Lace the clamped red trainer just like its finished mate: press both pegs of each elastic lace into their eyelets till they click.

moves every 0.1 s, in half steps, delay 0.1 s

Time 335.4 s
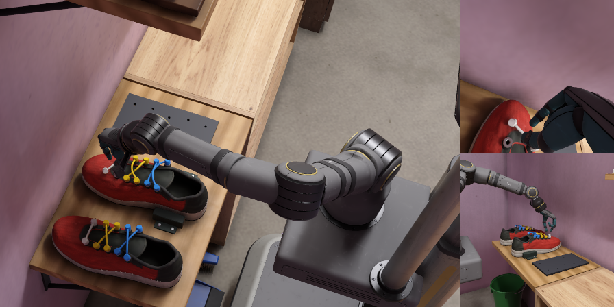C558 R474855464504600498432504573004t513527605i513551605m505537562e561785411

hold
hold
hold
R502514502
R502526502498502500500
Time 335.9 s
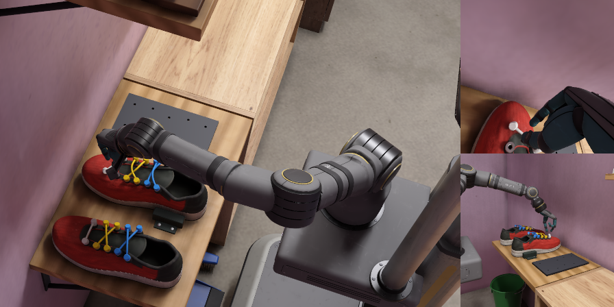C558 R473855464504600499435504576004t513527605i513551605m505537562e560789409

R502536504
R502532504
R500522502
hold
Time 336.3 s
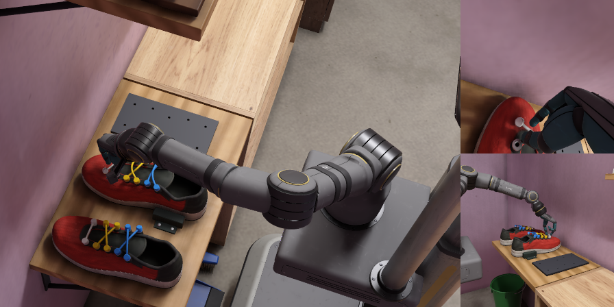C558 R474860464504600498436504576003t513528605i513551605m505537562e559791409

hold
Rt499499500
Rt499498500
hold
Rt500504500i500496500
Rt500503500
Rt500503500i500495500
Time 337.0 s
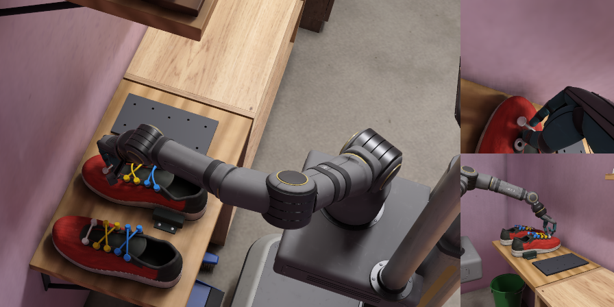C558 R473861464504600498436504576001t513530604i513550605m505537562e558791410

Rt500504500i501495500
Ri501495500
Rt500505500i501495499
Rt500506500i501494499
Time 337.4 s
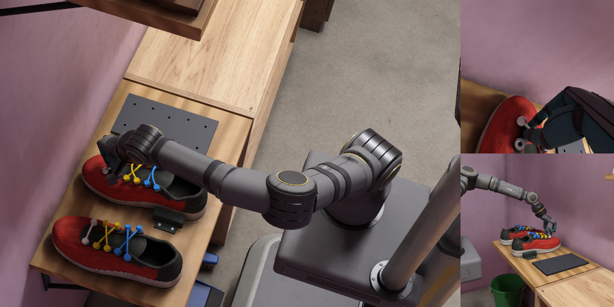C558 R473861464504600498436504576000t513532605i514546606m505537562e558791409

Rt500507499i501493498
Rt500505498i501494498
Rt500507497i501491497m500500498
Rm500500497
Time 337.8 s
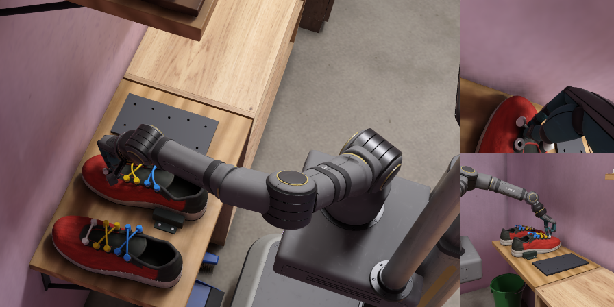C558 R473861464504600498436504576000t513533606i514545606m505537562e558791409

Ri501493498
Rm500500497
hold
R502494502498494502500
